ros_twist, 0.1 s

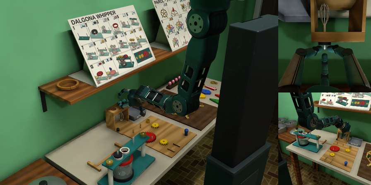R 604 -23 942, 89 18 -41, 3 89 46, 17, tips 0 -17 153, 15 9 152, -15 9 152. Base. Camera -525 797 1698, 68 -57 -45, -64 -77 0

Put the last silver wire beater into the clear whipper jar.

twist: {linear: {x: -0.001, y: -0.003, z: -0.011}, angular: {x: 0.00, y: 0.00, z: 0.00}}
gripper: {position: 0.017}
thumb: {thumb_x: 0.000, thumb_y: 0.000, thumb_z: 0.000}
index: {index_x: 0.000, index_y: 0.000, index_z: 0.000}
middle: {middle_x: 0.000, middle_y: 0.000, middle_z: 0.000}
cmd_vel: {linear: {x: 0.000, y: 0.000}, angular: {z: 0.00}}
